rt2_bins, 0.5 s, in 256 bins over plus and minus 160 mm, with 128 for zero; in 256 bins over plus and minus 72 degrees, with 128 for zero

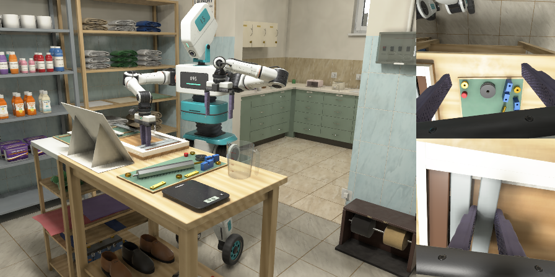R 505 -46 38, 0 0 -100, -19 -98 0, 32. L 316 288 215, 0 0 -100, 0 100 0, 128. Base. Camera 1796 1251 572, -79 -55 -26, -57 82 1

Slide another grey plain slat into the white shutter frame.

0 128 127 128 128 128 128 161 128 128 128 128 128 128 0 128 128 128
